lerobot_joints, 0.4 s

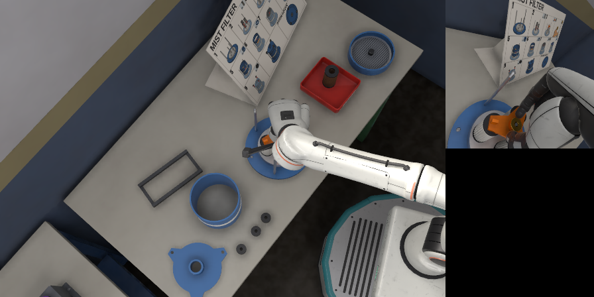R joints 7 2 105 -58 72 58, 574 -172 993, -1 0 -100, 34 -94 0, 14, tips 21 41 176, 21 91 178, 9 62 105, -14 57 94, -30 56 85. Torso joints 390. Camera 474 298 2308, 18 -27 -95, -95 -29 -9
{"j1.pos": 6.9, "j2.pos": 1.6, "j3.pos": 104.8, "j4.pos": -57.7, "j5.pos": 72.2, "j6.pos": 58.1, "grip.pos": 10, "thumb_x.pos": 21.0, "thumb_y.pos": 41.3, "thumb_z.pos": 176.4, "index_x.pos": 21.4, "index_y.pos": 91.4, "index_z.pos": 177.7, "middle_x.pos": 8.8, "middle_y.pos": 62.1, "middle_z.pos": 105.3, "ring_x.pos": -14.1, "ring_y.pos": 57.1, "ring_z.pos": 94.1, "little_x.pos": -30.1, "little_y.pos": 55.8, "little_z.pos": 84.9, "t1.pos": 390.3}

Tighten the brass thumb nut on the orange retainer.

{"j1.pos": 10.3, "j2.pos": -2.9, "j3.pos": 109.7, "j4.pos": -48.7, "j5.pos": 58.3, "j6.pos": 44.8, "grip.pos": 11, "thumb_x.pos": 21.6, "thumb_y.pos": 41.1, "thumb_z.pos": 176.6, "index_x.pos": 21.0, "index_y.pos": 91.3, "index_z.pos": 177.7, "middle_x.pos": 8.8, "middle_y.pos": 62.1, "middle_z.pos": 105.5, "ring_x.pos": -14.2, "ring_y.pos": 57.2, "ring_z.pos": 94.0, "little_x.pos": -30.6, "little_y.pos": 55.9, "little_z.pos": 84.2, "t1.pos": 390.3}
